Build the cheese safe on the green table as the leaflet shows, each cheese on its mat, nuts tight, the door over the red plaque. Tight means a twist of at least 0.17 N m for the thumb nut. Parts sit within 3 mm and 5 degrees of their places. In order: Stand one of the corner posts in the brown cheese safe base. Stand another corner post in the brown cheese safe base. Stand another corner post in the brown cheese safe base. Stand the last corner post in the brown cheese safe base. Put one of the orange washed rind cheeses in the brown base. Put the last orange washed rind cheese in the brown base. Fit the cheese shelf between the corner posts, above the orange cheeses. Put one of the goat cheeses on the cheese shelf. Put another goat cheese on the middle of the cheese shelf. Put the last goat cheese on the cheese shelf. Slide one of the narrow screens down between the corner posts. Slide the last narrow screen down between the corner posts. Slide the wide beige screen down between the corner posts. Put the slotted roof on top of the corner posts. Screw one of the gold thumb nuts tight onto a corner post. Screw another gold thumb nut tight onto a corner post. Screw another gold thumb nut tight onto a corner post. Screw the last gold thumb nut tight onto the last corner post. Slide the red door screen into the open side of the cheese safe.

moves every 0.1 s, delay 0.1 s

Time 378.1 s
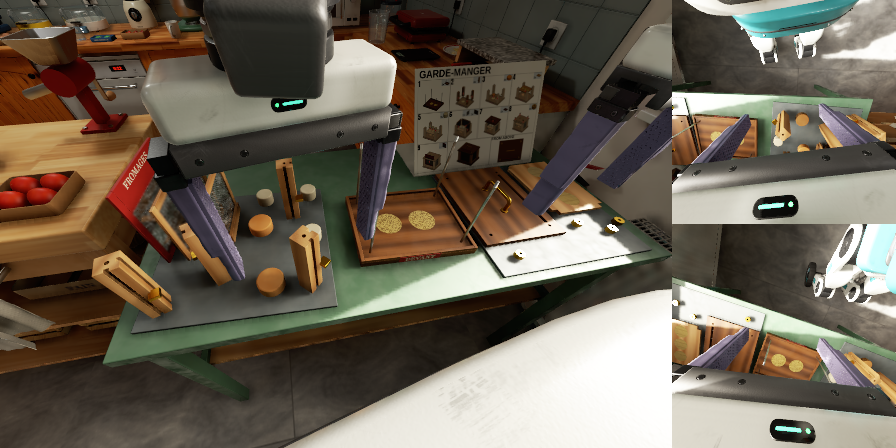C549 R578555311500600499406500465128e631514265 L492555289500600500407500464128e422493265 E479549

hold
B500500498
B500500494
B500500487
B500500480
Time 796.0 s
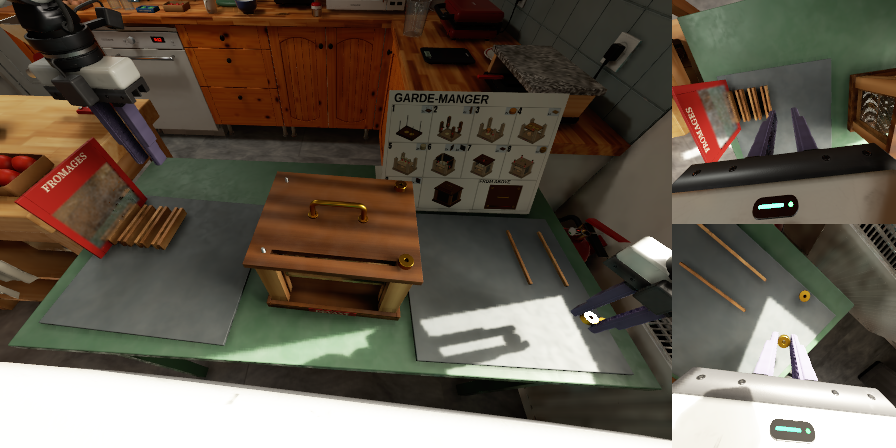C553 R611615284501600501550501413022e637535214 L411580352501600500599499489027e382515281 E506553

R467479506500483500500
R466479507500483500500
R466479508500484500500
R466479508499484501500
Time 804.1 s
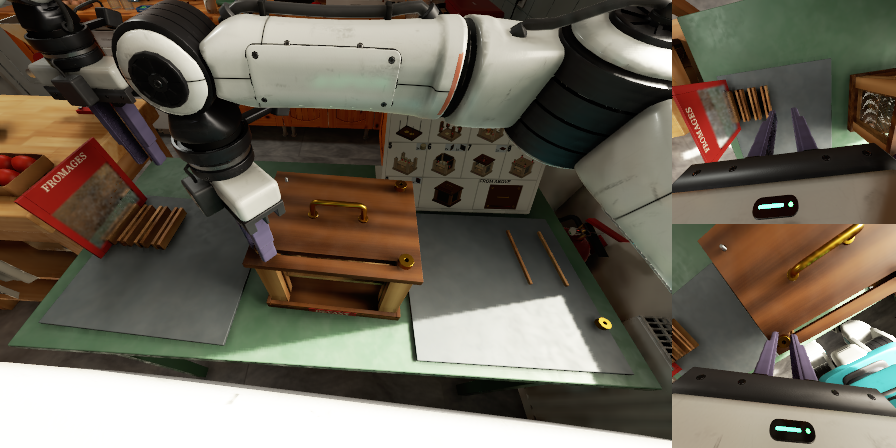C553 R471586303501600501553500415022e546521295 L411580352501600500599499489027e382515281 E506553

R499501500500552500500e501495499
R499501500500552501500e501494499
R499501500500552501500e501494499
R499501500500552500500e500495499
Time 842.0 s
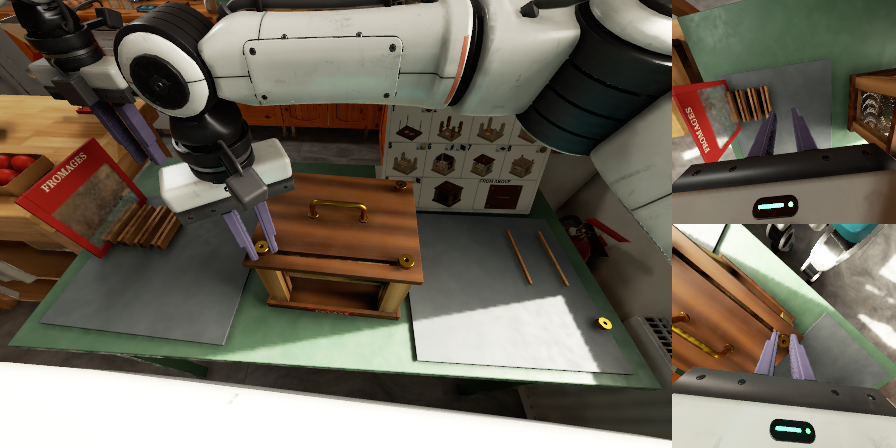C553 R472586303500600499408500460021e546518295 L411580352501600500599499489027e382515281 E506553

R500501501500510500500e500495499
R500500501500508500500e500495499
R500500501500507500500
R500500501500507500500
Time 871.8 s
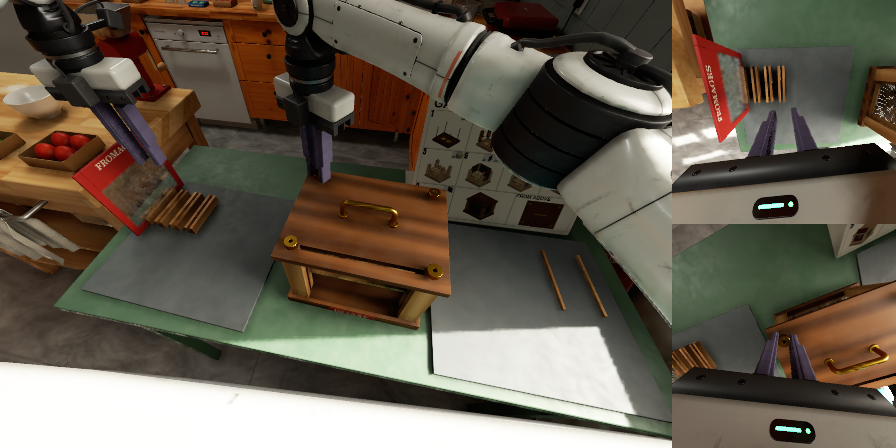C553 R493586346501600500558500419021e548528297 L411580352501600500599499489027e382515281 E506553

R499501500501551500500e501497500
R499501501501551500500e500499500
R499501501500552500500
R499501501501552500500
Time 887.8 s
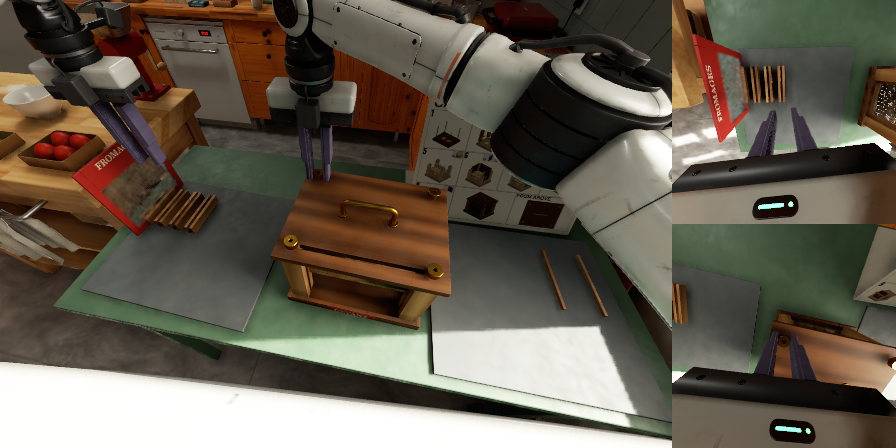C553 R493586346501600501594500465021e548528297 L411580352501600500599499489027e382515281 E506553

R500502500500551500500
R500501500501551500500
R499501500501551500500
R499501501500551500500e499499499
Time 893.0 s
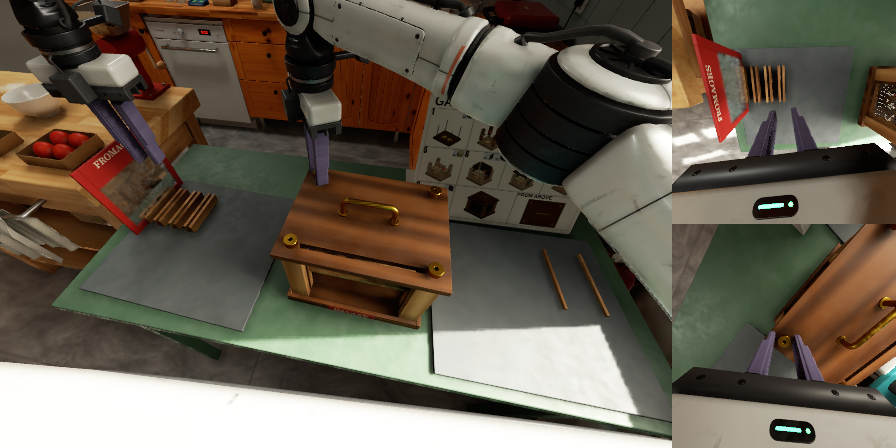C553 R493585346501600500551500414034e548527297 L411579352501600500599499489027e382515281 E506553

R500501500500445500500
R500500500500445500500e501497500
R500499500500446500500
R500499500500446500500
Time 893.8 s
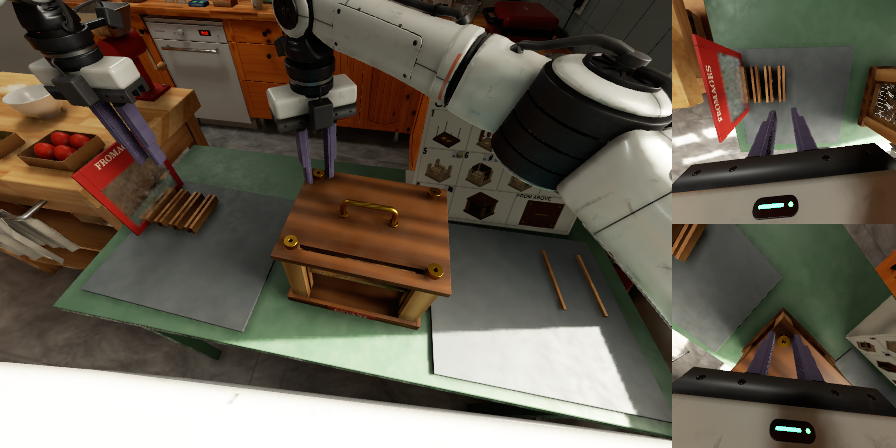C553 R493586346500600501589499546034e548529297 L411580352501600500599499489027e382515281 E506553

hold
R499500500500500500500
R500500500500500500493
hold
hold
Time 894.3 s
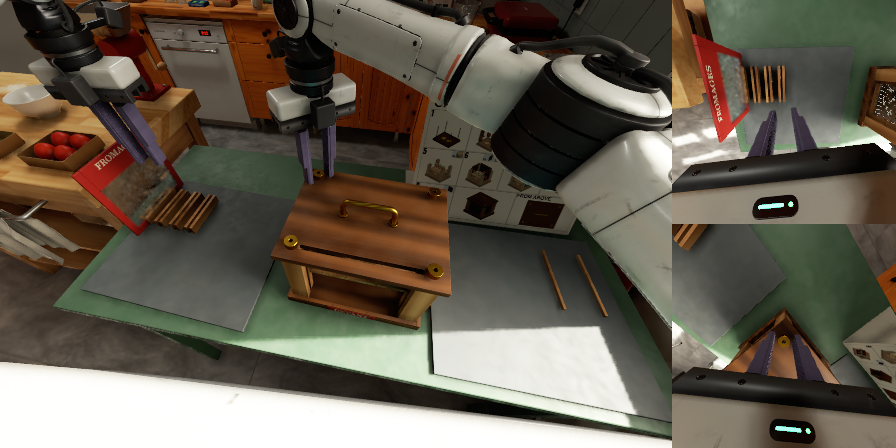C553 R493586346500600501588500547034e548529297 L411580352501600500599499489027e382515281 E506553

R500500500500500500493
hold
R500500500500500500493
hold
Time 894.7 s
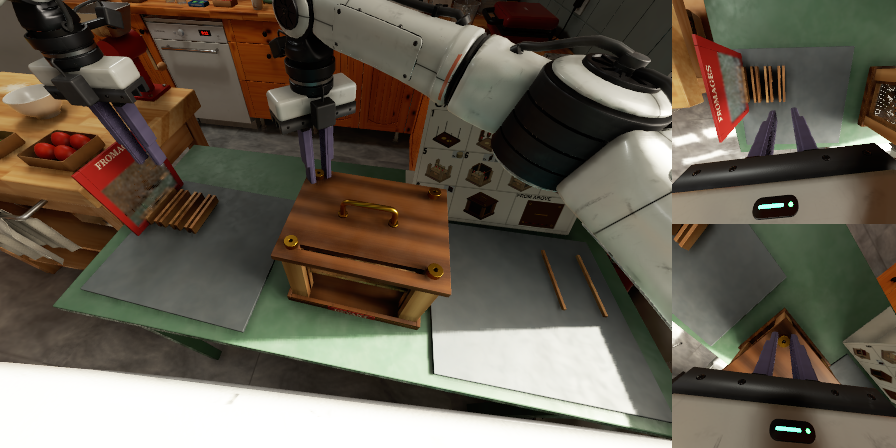C553 R493586346500600501588500548022e548529297 L411580352501600500599499489027e382515281 E506553

hold
R501500500500504500500
R501500500500522500493e500497500
R501500500500542500504e500496500
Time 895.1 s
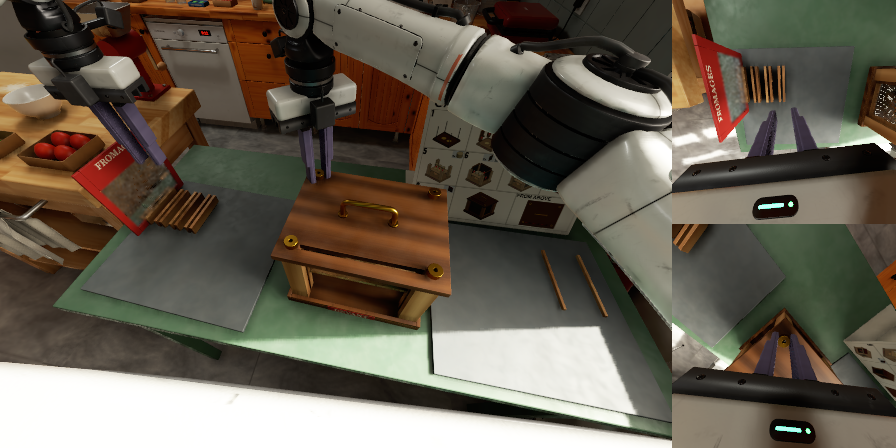C553 R493586346500600501594500535021e548528297 L411579352501600500599499489027e382515281 E506553

R500500500500551500500e500499500
R500500500500553500500
R500500500500553500500
R500500500500553500500
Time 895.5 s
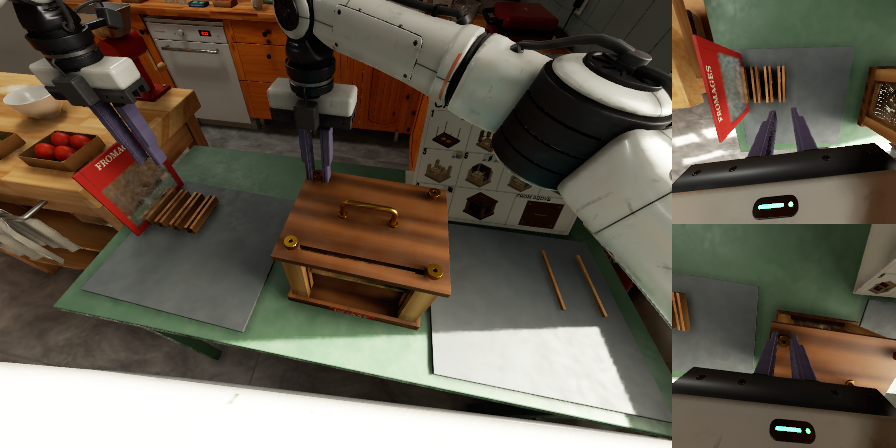C553 R493587346501600501591500458021e548529297 L411580352501600500599499489027e382515281 E506553

R500500500500553500500e501497499
R500500500501551500500
R500500500500538500500
R500500500500524500500
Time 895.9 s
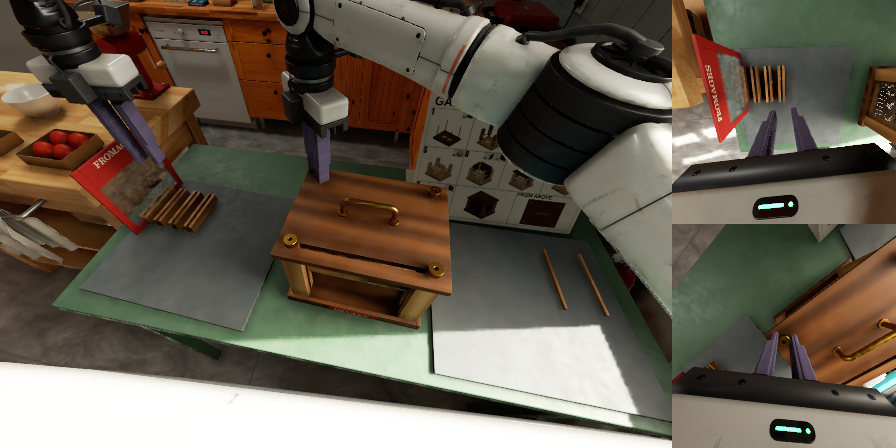C553 R493585346501600500541500409021e549527297 L411579352501600500599499489027e382514281 E506553

R500500500500515500500
R500500500500510500500
R500500500500507500500
R500500500500505500500
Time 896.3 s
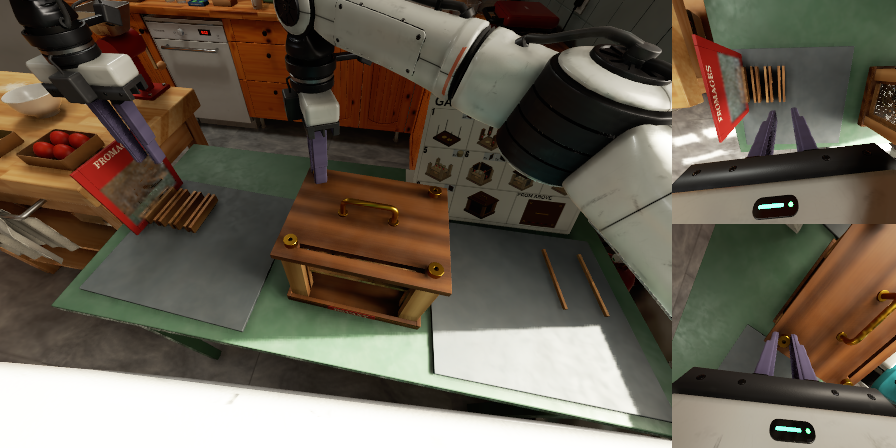C553 R493585346501600500524500403021e549527297 L411579352501600500599499489027e382515281 E506553

R500500500500503500500
hold
hold
R500500500500521500500
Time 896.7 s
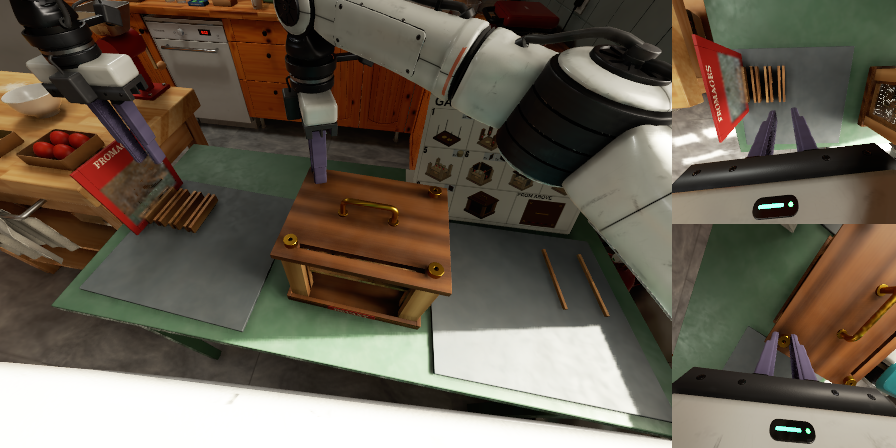C553 R493585346501600500521500402021e549527297 L411579352501600500599499489027e382515281 E506553

R500500501500542500500
R500500501500549500500e498497500
R500500501500549500500
R500500501500549500500
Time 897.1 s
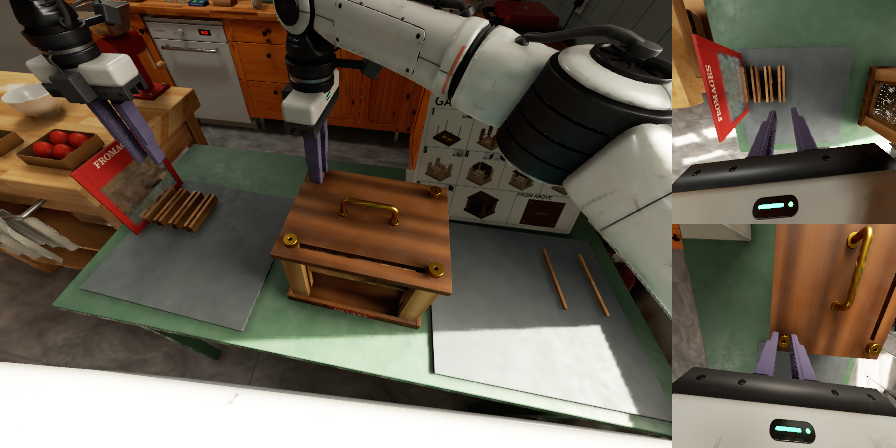C553 R492585346501600499455500411021e549527297 L411579352501600500599499489027e382514281 E506553

R500500501500550500500
R500500501500550500500
R500500501501547500500e499497501
R500500501501536499500
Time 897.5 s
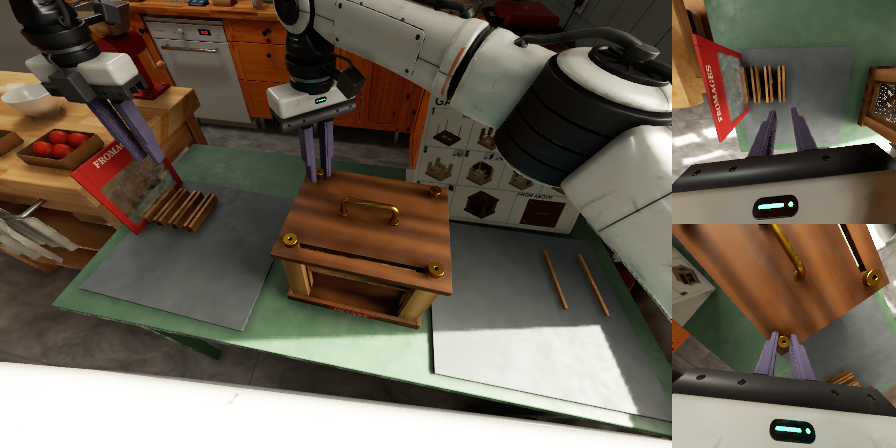C553 R493585346500600499406500465021e549527297 L411578352501600500599499489027e382514281 E506553

R500500502500524500500
R500500502500515500500
R500500502500510500500
R500500502501508500500
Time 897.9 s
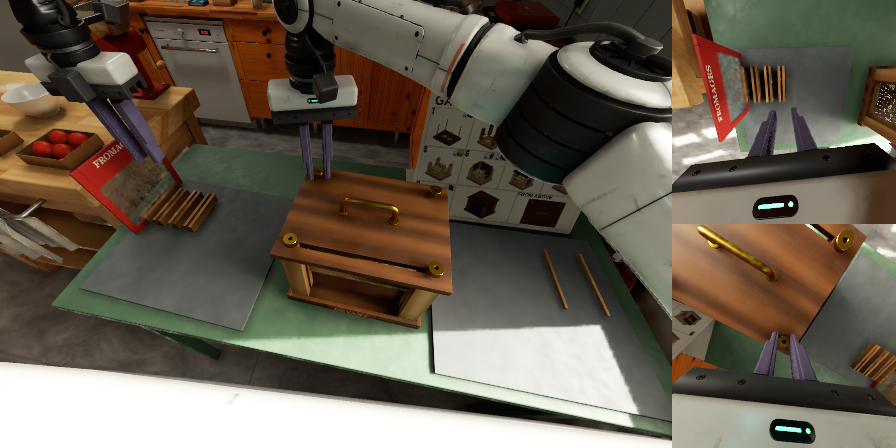C553 R493585347500600499400500491021e548527297 L411578352501600500599499489027e382514281 E506553

R500500502501506500500
hold
hold
R500500502500503500500
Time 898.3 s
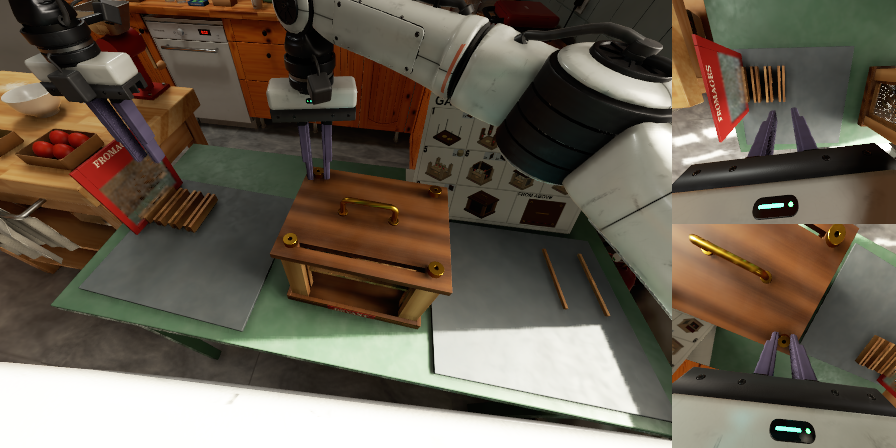C553 R493585347500600499400500496021e548527297 L411578352501600500599499489027e382514281 E506553

R500500502500506500500
R500500502501507500500
R500500502501506500500
R500500502501505500500
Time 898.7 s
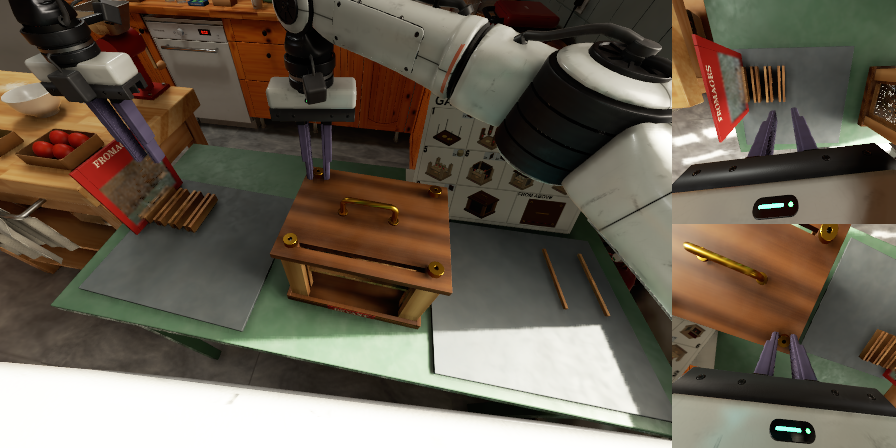C553 R493585347500600499400500504021e548527297 L411578352501600500599499489027e382514281 E506553

R499500502500505500500
R499500502500504500500
hold
hold
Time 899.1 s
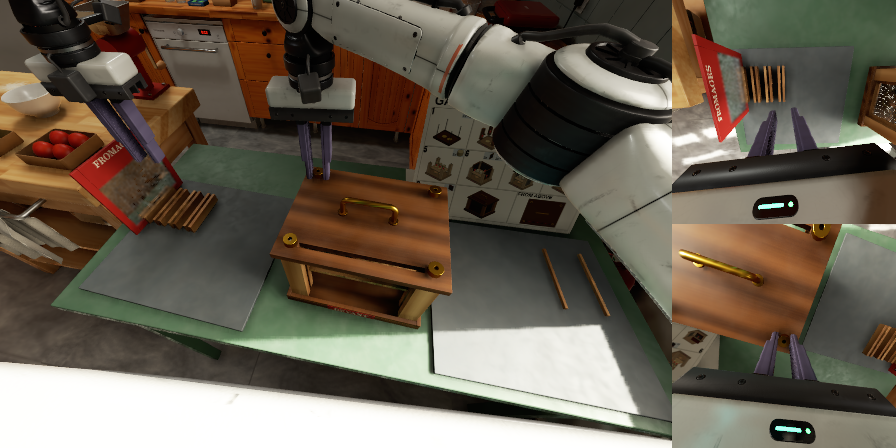C553 R493585347500600498400501509021e548527297 L411578352501600500599499489027e382514281 E506553

R500500501501503500500
R500500501501506500500
R500500501501507500500
R500500501500506500500
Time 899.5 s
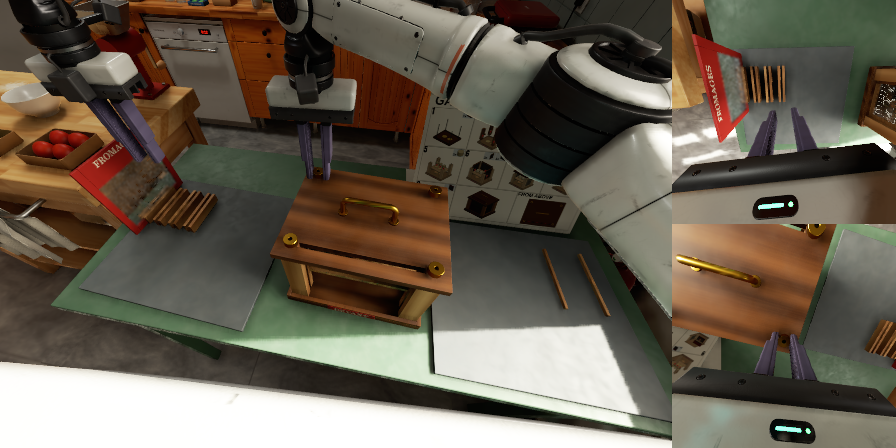C553 R493585347500600499401501515021e548527297 L411578352501600500599499489027e382514281 E506553

R500500501500506500500
R500500501500506500500
hold
hold
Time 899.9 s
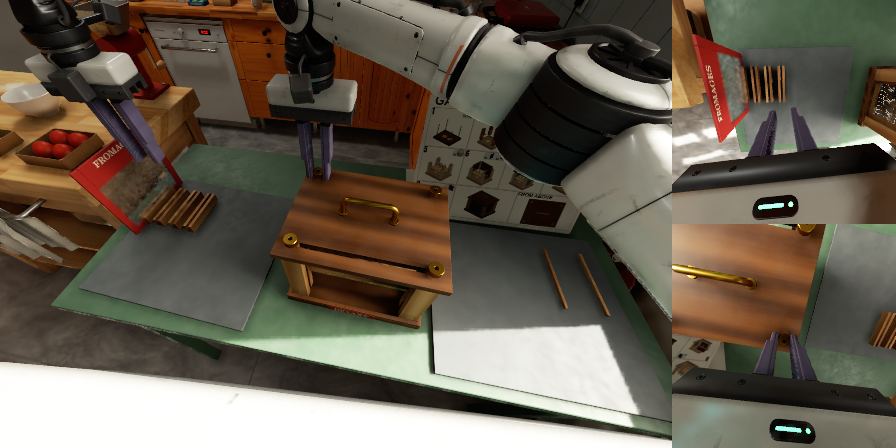C553 R493585347500600499402501521022e548527297 L411578352501600500599499489027e382514281 E506553

R500500501500501500514
hold
hold
hold
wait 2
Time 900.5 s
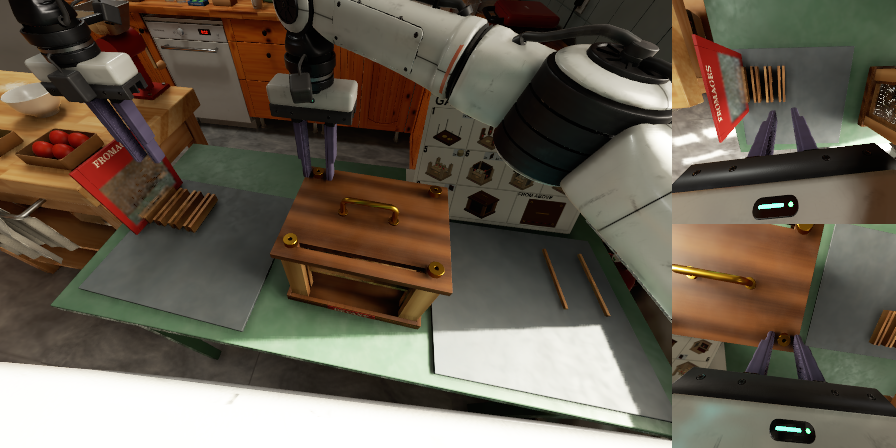C553 R493585347500600499402500522036e548527297 L411578352501600500599499489027e382514281 E506553

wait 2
R500497500
R500493499
R500486499
R501481499
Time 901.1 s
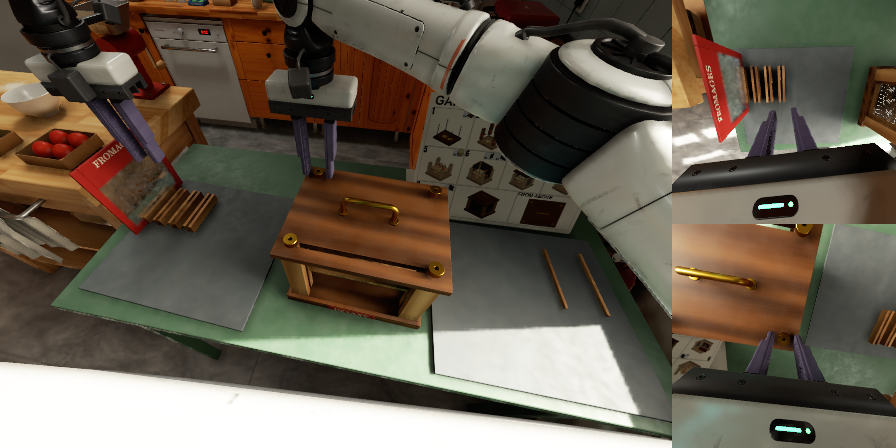C553 R493582347500600499402500522036e548525296 L411578352501600500599499489027e382514281 E506553

R506480498
R513482497
R526490494e534493502
R538497490500500500500
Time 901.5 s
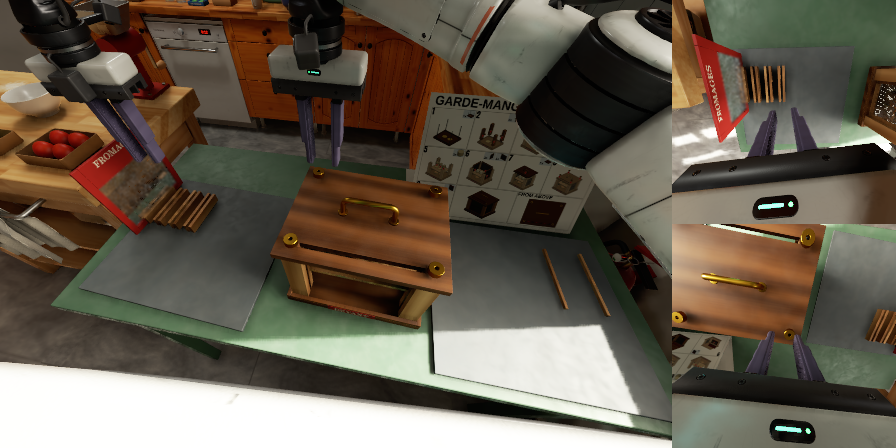C553 R499575345500600499402500522036e555522297 L411579352501600500599499489027e382515281 E506553

R545501487
R547502486
R548502487
R548501487e547503489
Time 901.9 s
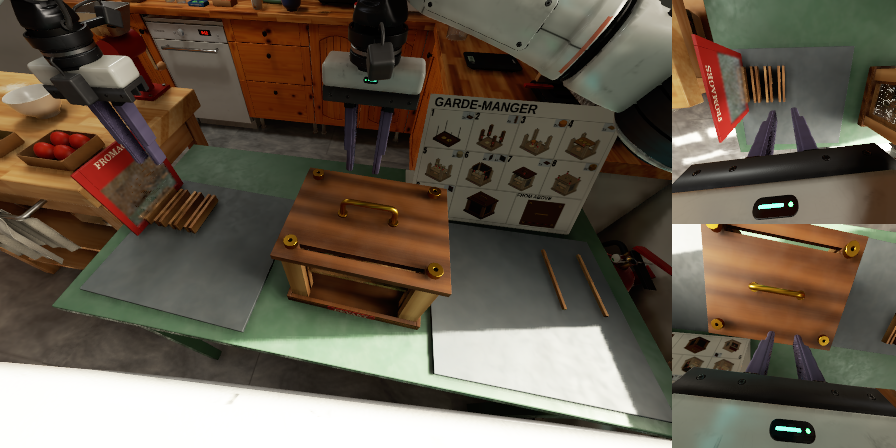C553 R519576339500600500402500522036e578525295 L411579352501600500599499489027e382515281 E506553

R547501485e545501486
R546501482
R545503480 L498500501
R545503479 L495500502500501500505
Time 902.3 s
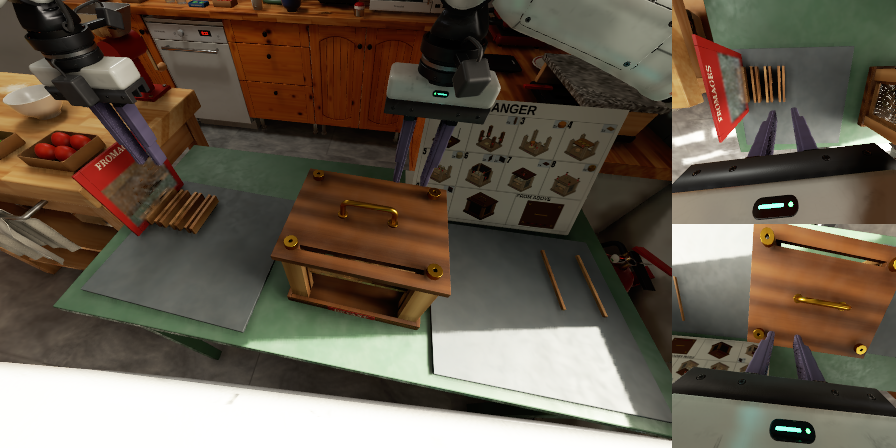C553 R539577332500600500402500522036e598527287 L410580352501600500599499489027e382515281 E506553

R544503478 L490500505
R543503476 L485499508500501500503
R541504475500501500500 L481498511500502500500
R541504475e533502466 L477498513500503500500
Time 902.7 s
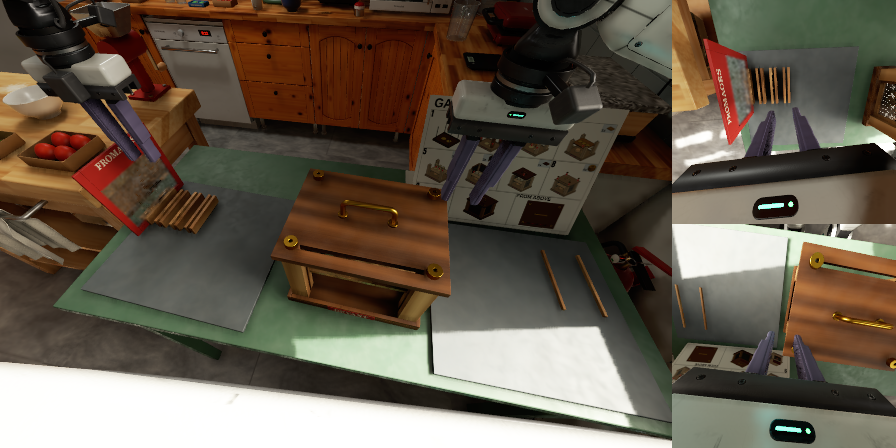C553 R558578321500600500403500523036e615530274 L404579355501600500599499486031e383515283 E506553

R541504474 L474499514500503501500
R541504474 L472500514500503501500
R541504474 L470499514501503500500
R540505474 L470499514501503500503
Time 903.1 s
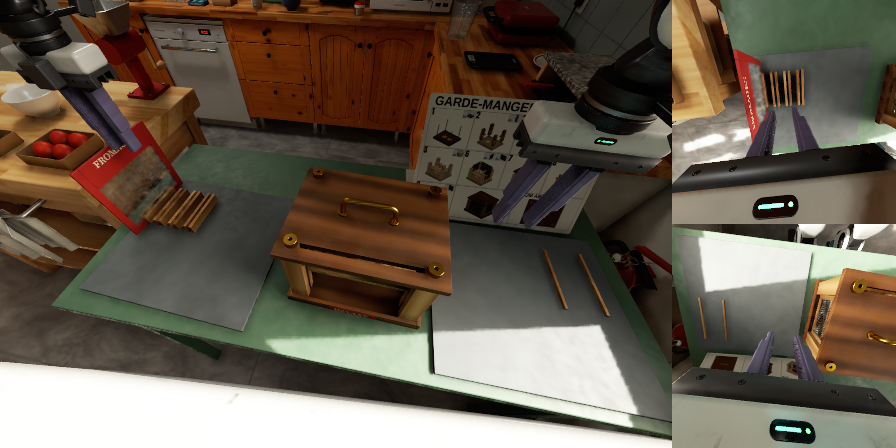C553 R576579310500600501403499523036e628530257 L392578362502600500598498482030e386516286 E506553

R536505476 L471499513500503501500
R532504480499501500500 L474499512500503501504
R527503484 L478500511501503501500
R521502488 L482502509
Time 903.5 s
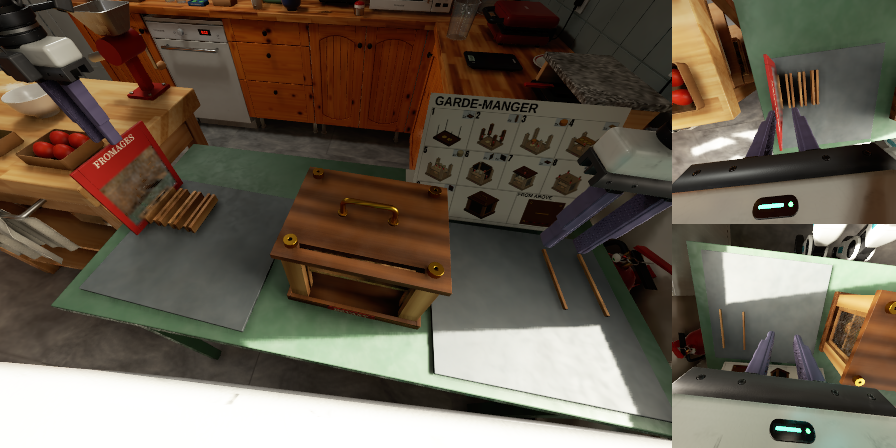C553 R591581300499600500403499524036e635532241 L381578367502600500597498477034e393518293 E506553

R514502492 L489504506
R508501495 L496505503
R504500498 L499503502
hold
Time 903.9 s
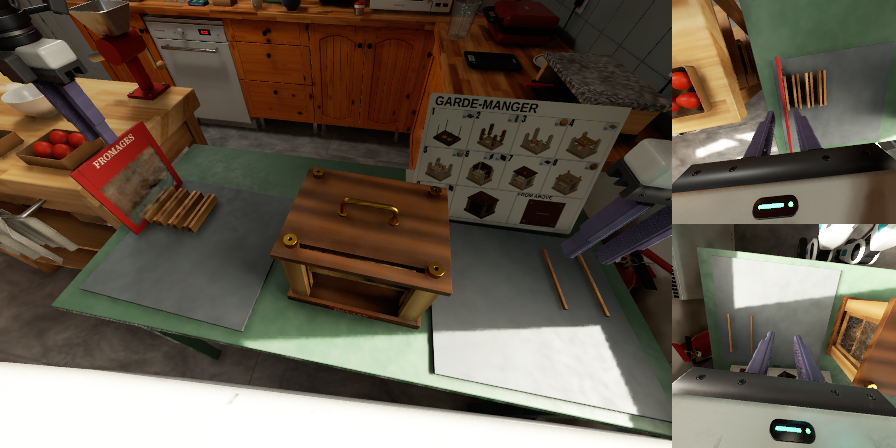C553 R595581298499600500403499524036e636533236 L378579368501600500597499477034e395519295 E506553

hold
hold
L500503500
L500506500
L499510500
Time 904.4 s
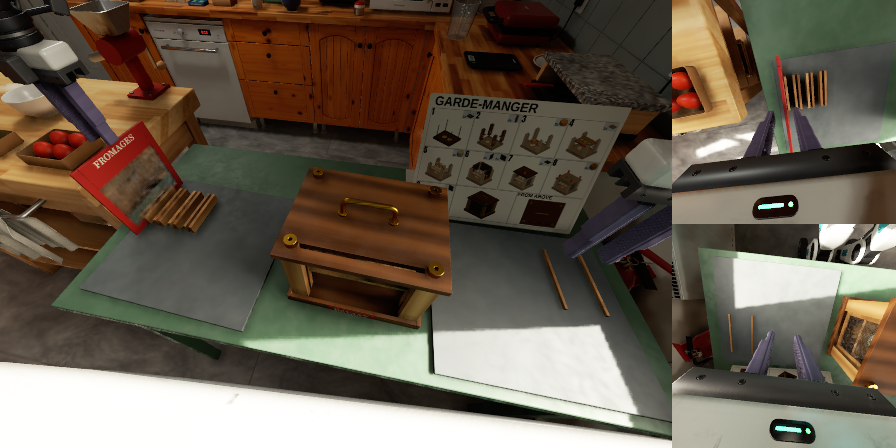C553 R595581298500600500403500524036e636533236 L378580368501600500597499477034e395520295 E506553

L499513501499501500500
L500514501
L501513501
L500510500
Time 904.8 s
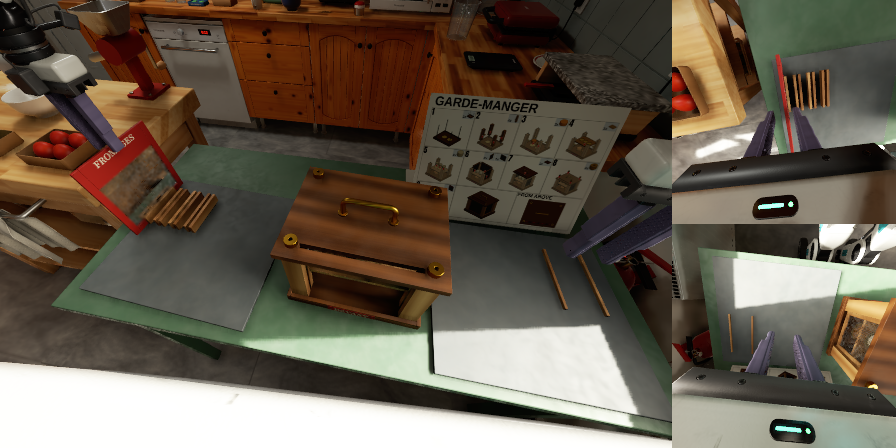C553 R595581298500600500403500524036e636533236 L378586369501600499597499476034e395523296 E506553

L500507500
L500504501500500501500
hold
hold
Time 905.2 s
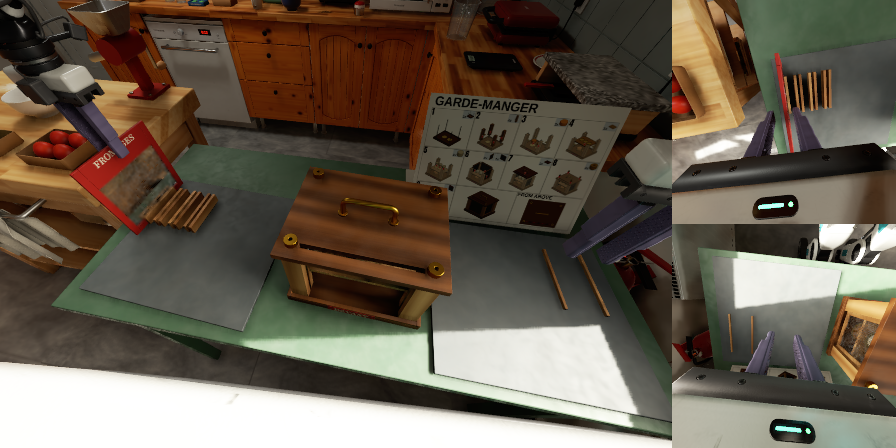C553 R595581298500600500403500524036e636533236 L378588369500600499597500476034e395523296 E506553

L500500500500500500466
hold
hold
hold
hold
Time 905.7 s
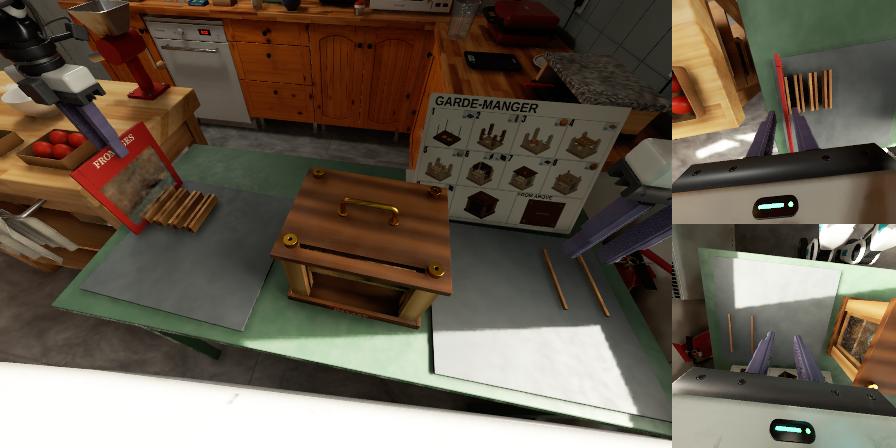C553 R595581298500600500403500524036e636533236 L378588369500600499597500476008e395523296 E506553

hold
L498500500
hold
hold
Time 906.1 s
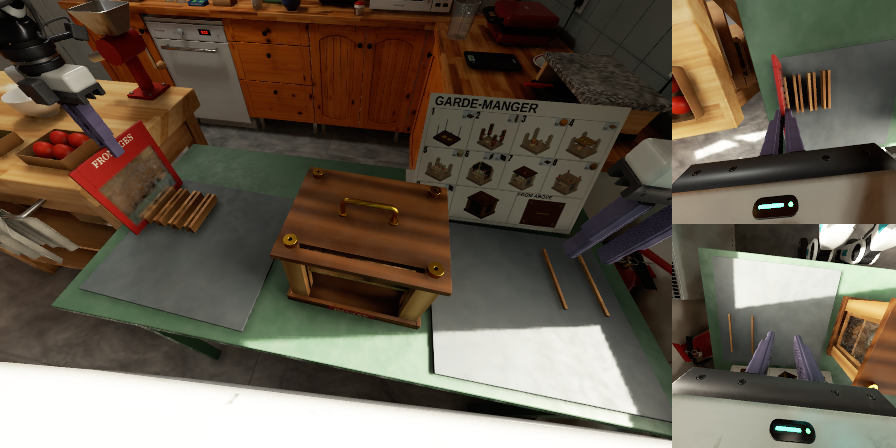C553 R595581298500600500403500524036e636533236 L378588369501600499597499476005e395524296 E506553

hold
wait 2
L499499500
L500498500
L500495500
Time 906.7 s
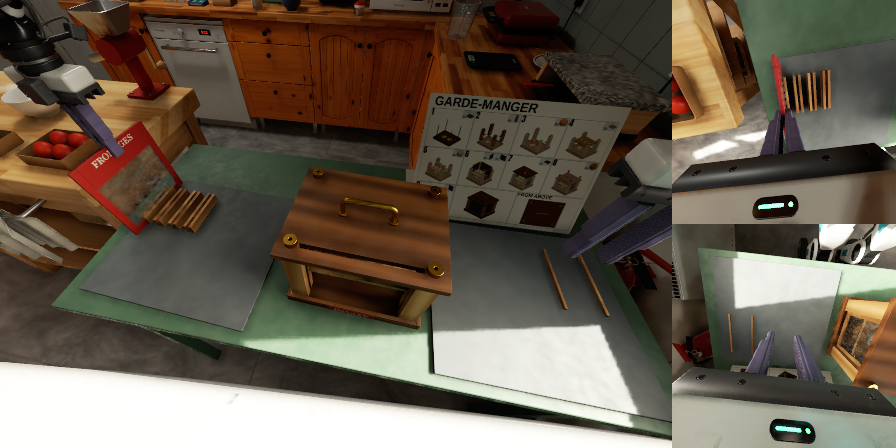C553 R595581298500600500403500524036e636533236 L378588369501600499597499476005e395523295 E506553

L500492500
L501491501
L500491501
L500491501
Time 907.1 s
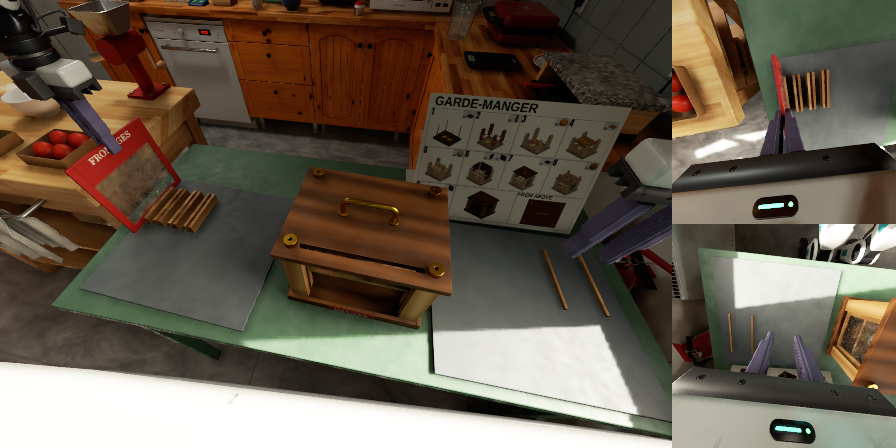C553 R595581298500600500403500524036e636533236 L379585369500600499597499476005e395522296 E506553

L500491501
L500489500
L501486499
L504482499
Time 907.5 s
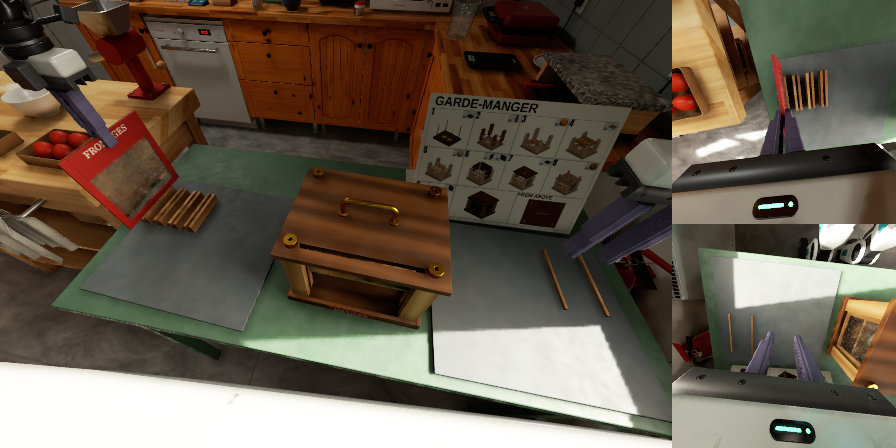C553 R595581298500600500403500524036e636533236 L379581369500600499597500476005e396520296 E506553

L507479498
L512479494e492484491
L517481491e487484486
L522482488e487487485
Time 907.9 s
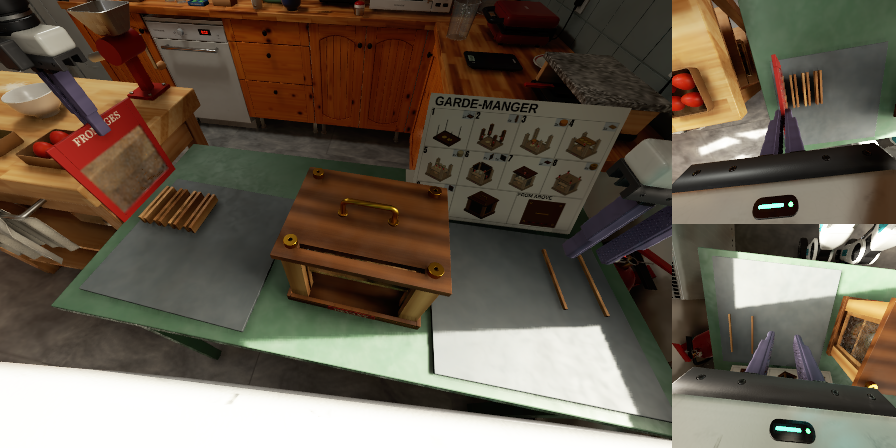C553 R595582298500600500403500524036e636533236 L383573367499600500597501476005e393515292 E506553

L525482487
L527482488
L527483488500502499500
L527483487500504499500
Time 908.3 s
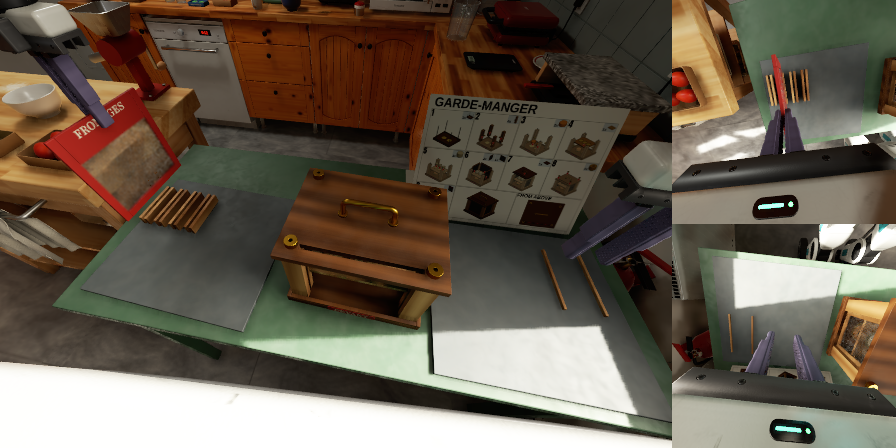C553 R595582298500600500403500524036e636533236 L394565362499600500597501476005e389510287 E506553

L526483487499507499500
L526484488499511500500
L526486489500515500500
L524487490500517499500
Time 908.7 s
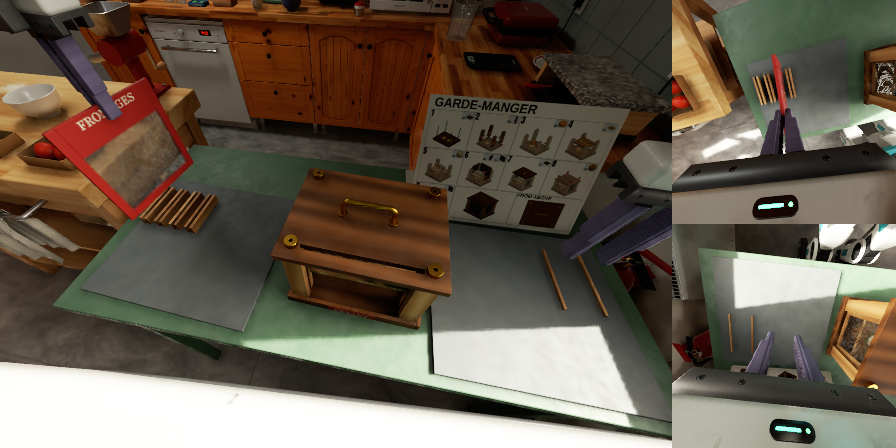C553 R595582298500600500403500524036e636533236 L405558356499600500593501463005e388507284 E506553

L520489491499517499500
L519490493500517500500
L520490494500517500500
L520490493500518500500e504493500
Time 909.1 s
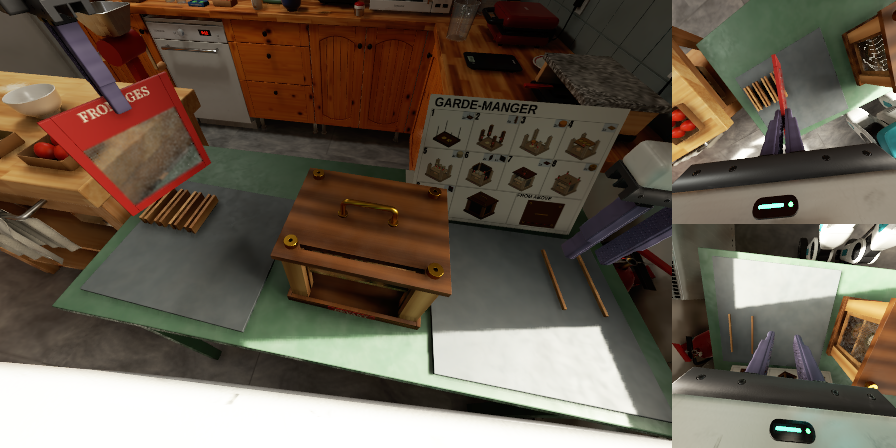C553 R595582298500600500403500524036e636533236 L414553352500600500580500440005e389505284 E506553

L519491493500518500500e504493500
L519491492499517500500e504494501
L519491492499517499500e504495501
L520491494500517499500
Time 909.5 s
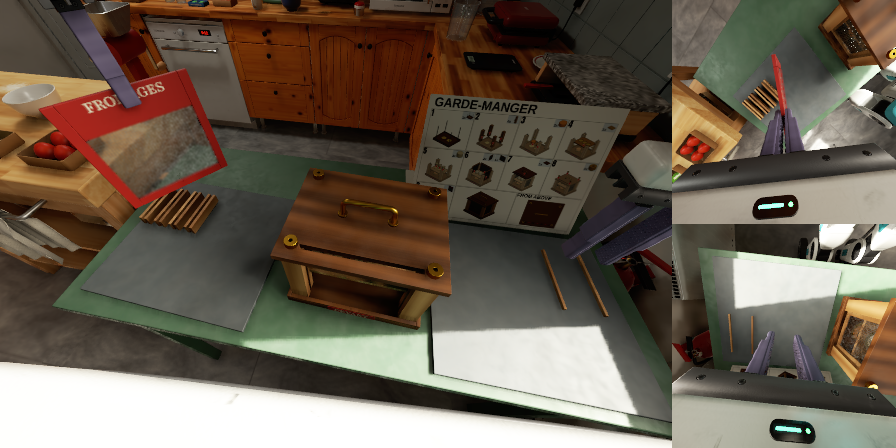C553 R595582298500600500403500524036e636533236 L423549349499600499561500421005e391503284 E506553

L520491494500517500500
L520490493500518500500
L520490493500518500500
L519491493500517500500
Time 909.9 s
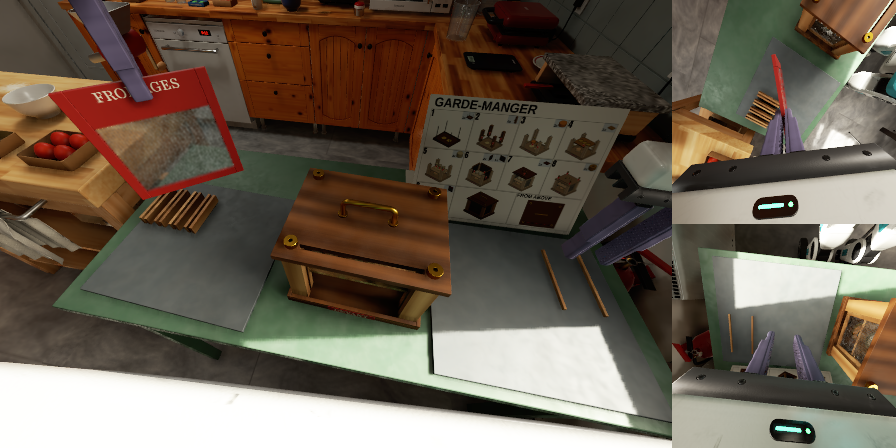C553 R595582298500600500403500524036e636533236 L432545345500600500537500407005e393501285 E506553

L519491494500517500500
L519490494500517500500
L519490493500517500500e509490500
L519490492500517500500e509486498
